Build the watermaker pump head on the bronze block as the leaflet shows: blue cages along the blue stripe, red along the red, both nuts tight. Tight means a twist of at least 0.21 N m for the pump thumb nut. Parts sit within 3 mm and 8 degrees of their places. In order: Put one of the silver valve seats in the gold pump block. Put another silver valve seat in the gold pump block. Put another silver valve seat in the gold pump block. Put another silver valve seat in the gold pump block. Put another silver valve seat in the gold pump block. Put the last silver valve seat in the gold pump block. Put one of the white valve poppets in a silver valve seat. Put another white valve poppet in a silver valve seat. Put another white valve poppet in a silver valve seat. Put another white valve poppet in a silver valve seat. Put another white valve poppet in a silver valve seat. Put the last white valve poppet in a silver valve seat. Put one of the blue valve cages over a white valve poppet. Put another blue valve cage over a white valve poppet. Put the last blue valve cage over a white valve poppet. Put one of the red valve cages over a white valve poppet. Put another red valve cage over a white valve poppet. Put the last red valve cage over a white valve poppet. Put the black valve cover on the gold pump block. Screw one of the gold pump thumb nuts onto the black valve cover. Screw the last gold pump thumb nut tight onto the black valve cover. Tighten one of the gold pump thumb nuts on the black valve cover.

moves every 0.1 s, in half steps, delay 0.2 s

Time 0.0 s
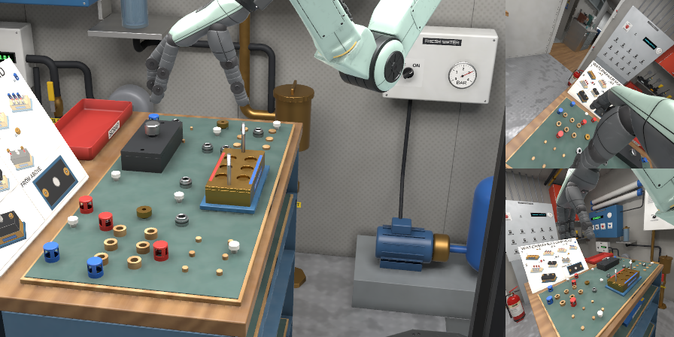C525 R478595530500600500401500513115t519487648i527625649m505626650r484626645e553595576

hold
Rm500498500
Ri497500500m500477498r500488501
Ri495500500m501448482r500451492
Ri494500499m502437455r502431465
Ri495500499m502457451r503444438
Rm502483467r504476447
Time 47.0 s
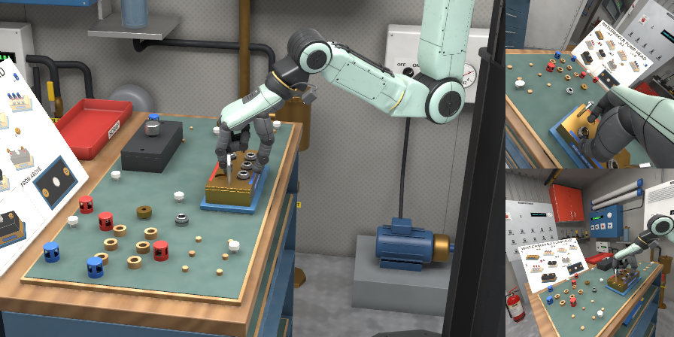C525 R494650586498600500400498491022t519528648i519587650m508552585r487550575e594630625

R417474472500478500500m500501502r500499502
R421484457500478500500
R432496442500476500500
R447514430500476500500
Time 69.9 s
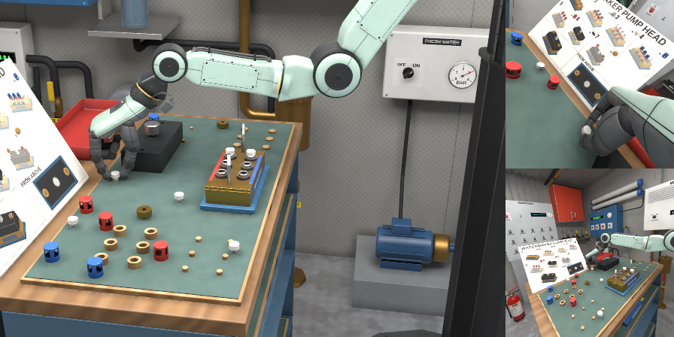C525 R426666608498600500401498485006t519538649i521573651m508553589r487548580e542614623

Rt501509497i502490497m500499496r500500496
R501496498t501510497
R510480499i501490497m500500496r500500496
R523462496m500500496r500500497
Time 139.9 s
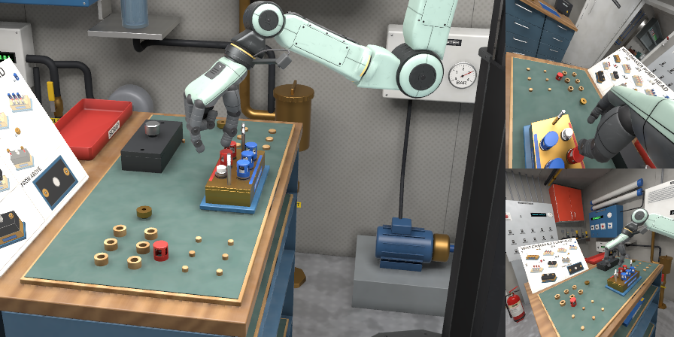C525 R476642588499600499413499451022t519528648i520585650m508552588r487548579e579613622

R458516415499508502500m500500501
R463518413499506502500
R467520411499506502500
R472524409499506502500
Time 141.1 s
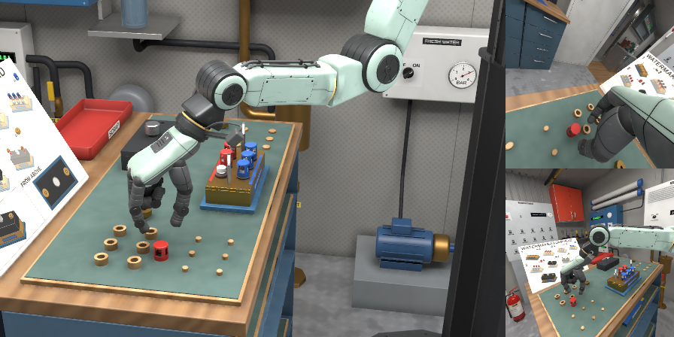C525 R459656532499600500407499464022t519528648i520585650m508552590r487548580e556602596

R500500500
hold
hold
hold
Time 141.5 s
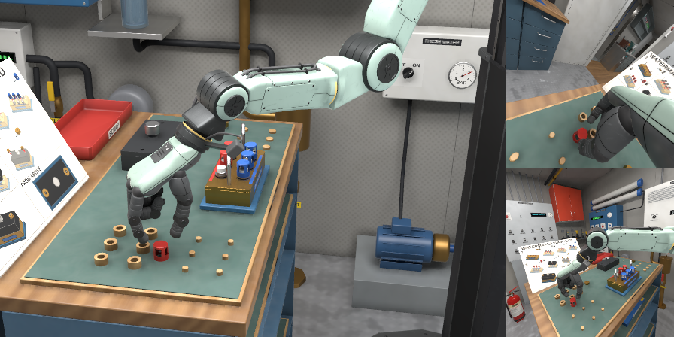C525 R459658531499600499406499465022t519528648i520585650m508552590r487548580e556602596

R500520500t500503500i500496500
R499536502502500501500t501506500i501493500
R499526502t500509500i501490500
R500508500499500502500t500509500i501494500
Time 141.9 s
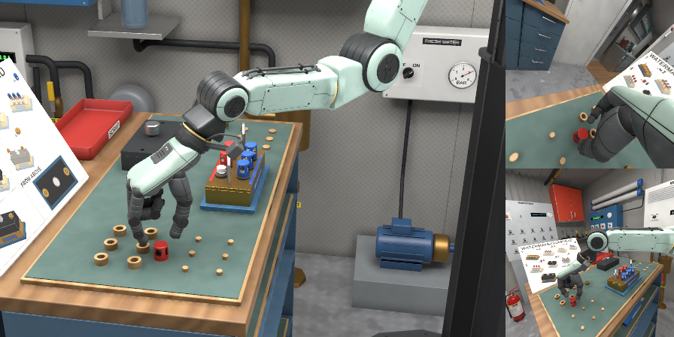C525 R459661531499600499406499465019t519529648i520583650m508552590r487548580e556601596

Rt500503500i501495500
Rt500500499i500496499m500500499
R500502500t501504498i501492497m500500497r500500497
R500500500t501509498i501490497m500499496r500500496
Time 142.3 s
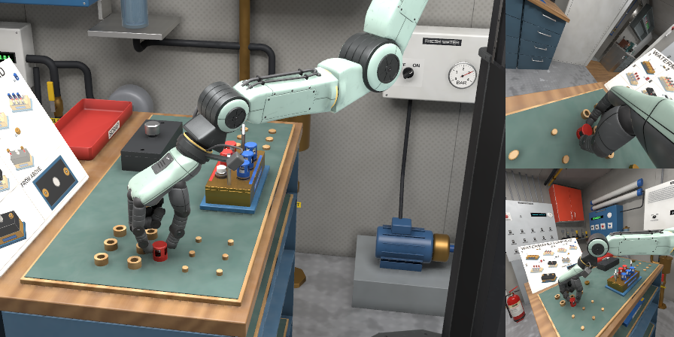C525 R459663531498600499406498465011t519535649i521577651m508552590r487548580e556602596

R499482506500498500500i501492498m500500496
R498466520500496500500t501510498i501492498m500500496r500500497
R497458546500494500500m500500496r500500497
R500458571500494500500m500500496r500500497
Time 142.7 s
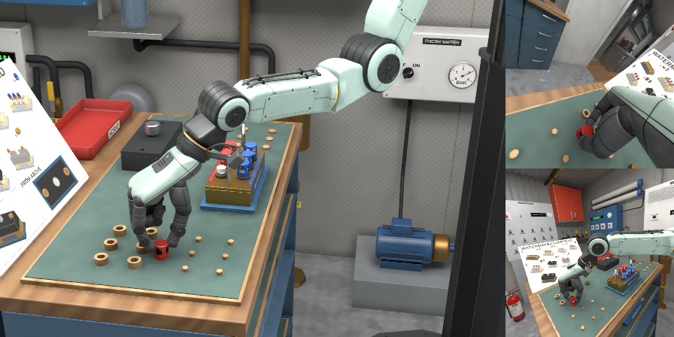C525 R459660532498600499407498464010t519535648i521575650m508552585r487548576e557602598

R505464583501494498500m500500496r500501497
R509470587501492498500m500500496r500501497
R515472588501492498500
R524474589501492498500m500501497r500501497
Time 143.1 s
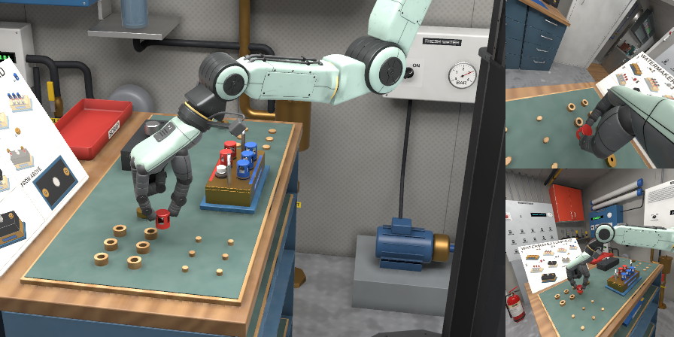C525 R459652547498600499408498460010t519535648i521575650m508552580r487549572e562607607

R532478586501492498500
R540480584501492498500
R547482581501494498500m500501499r500502499
R554486576501494498500
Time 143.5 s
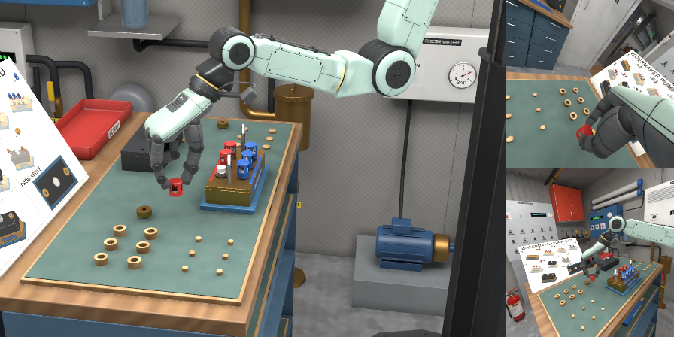C525 R465646566498600499411498454010t519535648i521575650m508553576r487550568e571611616

R558490569501492498500
R558494560501492498500
R547502544501494498500
R532508529501494498500
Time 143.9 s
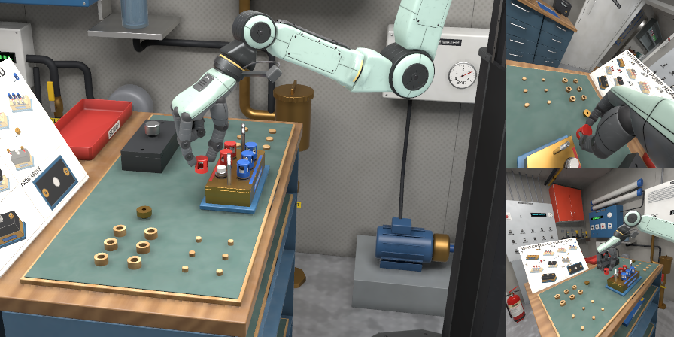C525 R478643582498600499414497449011t519535648i521575650m508554576r487552567e583614623

R517508514
hold
hold
hold
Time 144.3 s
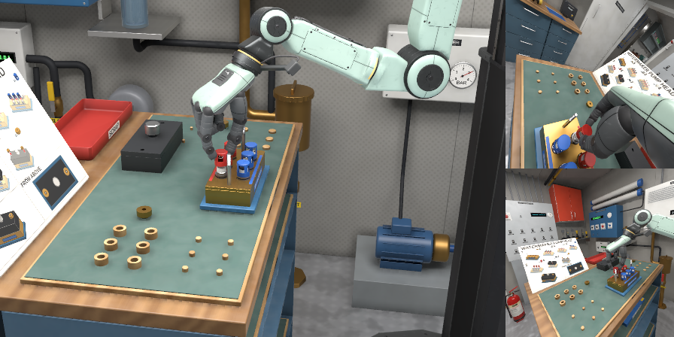C525 R484644587498600499415498447011t519535648i521575650m508554576r487552567e588615624

R500504500
R500508500
R500514500
R500518500
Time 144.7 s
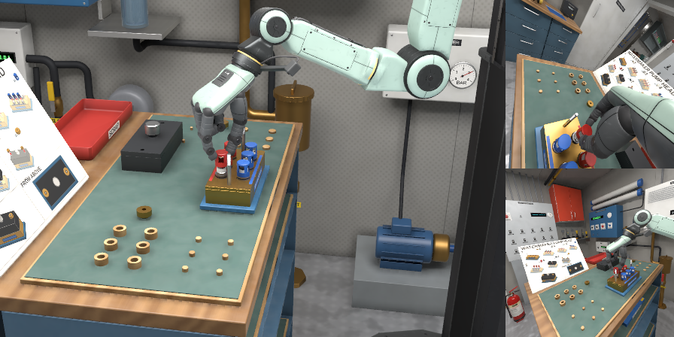C525 R484645587498600499415498447011t519535648i521575650m508554576r487552567e588615624

R502518501
R500514500
hold
hold
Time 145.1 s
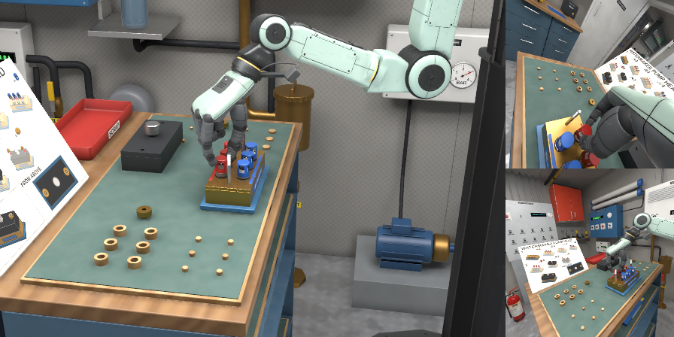C525 R484648587499600499415498447011t519535648i521575650m508554576r487552567e589615624

hold
hold
R500500500500498500500t501507498i501493498
R500500500500496500500t500502499i500498499
R499500502500496500500t500499500i500501500
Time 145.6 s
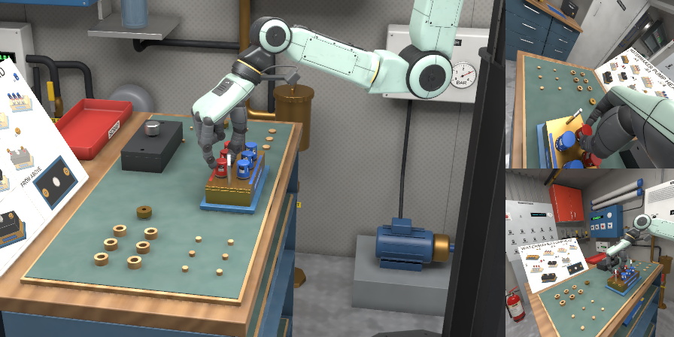C525 R484649587498600499416498446011t519535648i521575650m508554576r487552567e589615624

hold
Rt500499500i500501500
Rt500499500
R501498498t500497500i499503500
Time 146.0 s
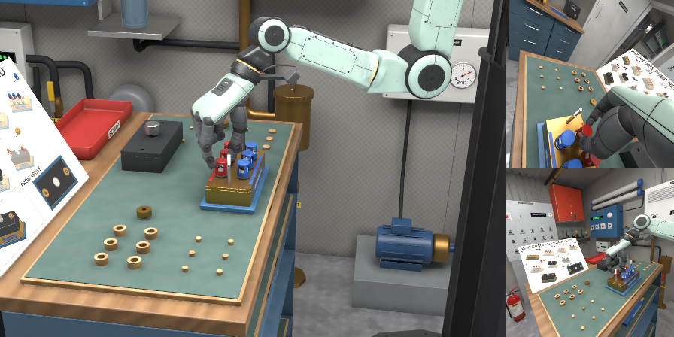C525 R484649588498600499417498445013t519534648i521577650m508554576r487552567e589615624

R500496500t500494500i499507500m500498503r500498503
R500490500500502500500m500499505r500497507
R500484500500504500500t500497500m499501508r500497508
R500474500500504500500i500502500m500500507r500499507
